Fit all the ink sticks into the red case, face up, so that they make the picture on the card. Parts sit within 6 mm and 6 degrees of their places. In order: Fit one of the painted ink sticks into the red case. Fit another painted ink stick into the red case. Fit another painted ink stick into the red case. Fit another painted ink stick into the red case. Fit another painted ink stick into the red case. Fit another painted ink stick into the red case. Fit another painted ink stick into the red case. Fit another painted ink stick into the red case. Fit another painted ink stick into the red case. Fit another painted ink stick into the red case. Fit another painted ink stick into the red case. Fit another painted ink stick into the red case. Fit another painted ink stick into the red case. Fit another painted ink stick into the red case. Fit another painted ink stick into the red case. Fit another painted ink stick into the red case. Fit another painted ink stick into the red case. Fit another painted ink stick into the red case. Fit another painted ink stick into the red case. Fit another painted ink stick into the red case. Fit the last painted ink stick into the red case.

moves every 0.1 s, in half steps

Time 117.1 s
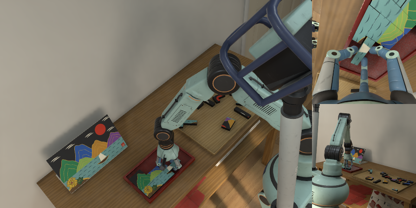C546 R475799435501600499430501571031t500474647i520512646m482511647e530669431

Rm492504500
Rt500498500i503501501
Ri501500500m498500500
hold
hold
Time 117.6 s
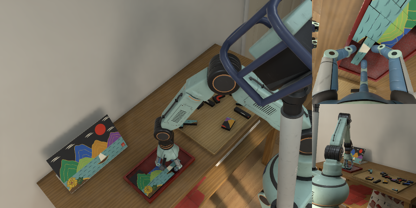C546 R475799435501600499430501571043t500470647i525514647m475515647e530669431

R500488500t500498500i502501500m498501500
R503472505500498500500
R512462531500488500500
R521460561500474500500
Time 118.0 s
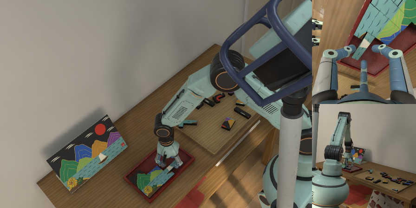C546 R477794438501600499427501568046t500468647i527515647m473515647e533666432

R530474589500454500500
R538490610500436500500
R539498619501428502500
R540498621501426502500
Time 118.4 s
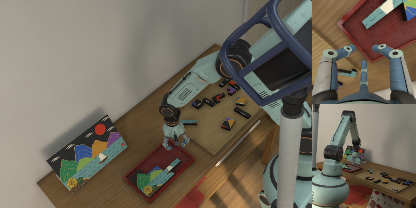C546 R484790460500600499405500531047t500468647i527515647m473516647e540664442

R542500619501428502500
R541502615502430499500
R535504602502438499500
R528508585503448500500
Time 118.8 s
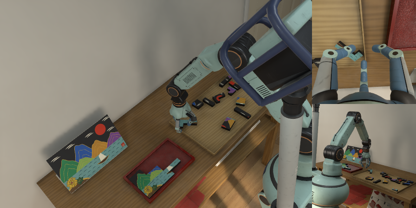C546 R492791485500600499402500481047t500468647i527515647m473516647e544666453

R523516567503466500500
R517520549502484499500
R509518530
R503516515
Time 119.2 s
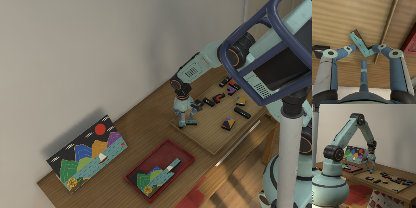C546 R496794496500600499406500465047t500468647i527515647m473516647e544670459

R502510506
R501502502501500502500
R500500500
hold
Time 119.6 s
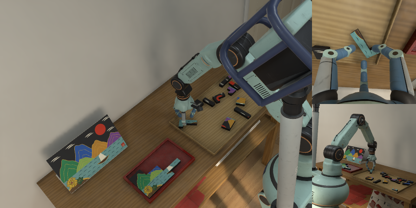C546 R496796497500600500406499465047t500468647i527515647m473516647e544670460

R499502498
R500510500
R501520502
R501522502
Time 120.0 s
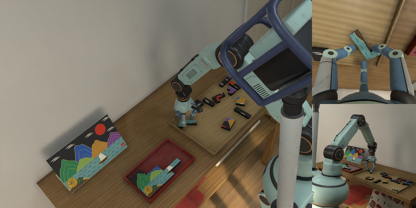C546 R496798497500600500406500465047t500468647i527515647m473516647e543672461

R500520500
R500512500
R500506500
hold
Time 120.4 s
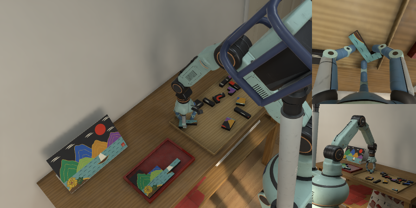C546 R496801497500600500406500465047t500468647i527515647m473516647e542673461

R500502500
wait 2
Rt500506500i495497500m505497500
hold
Rt500506500i495497500m506497500
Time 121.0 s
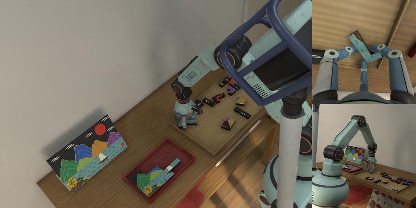C546 R496801497500600500406499465040t500472647i524514647m475514647e542673462

Rt500506500i495497500m506497500
Rt500506500i495497500m506497500
Rt500506500i495497500m506497500
Rt500501499i499500499m506497499
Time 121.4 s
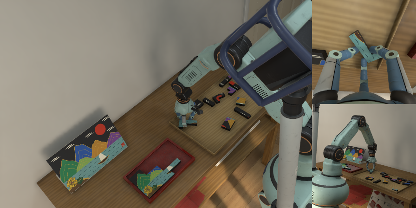C546 R496801497500600500406499465030t500477647i520512647m480511648e542673462

Rm507496499
Rm507497499
Rm507497499
Rt500502500i496498499m504499498
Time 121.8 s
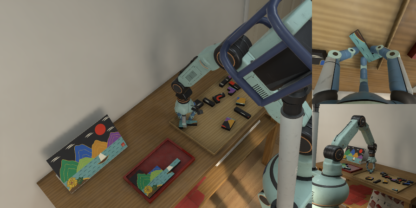C546 R496801497500600500406499465027t500478646i522512647m485508648e542673462

Rt500503499i495497498m504499497
hold
hold
hold
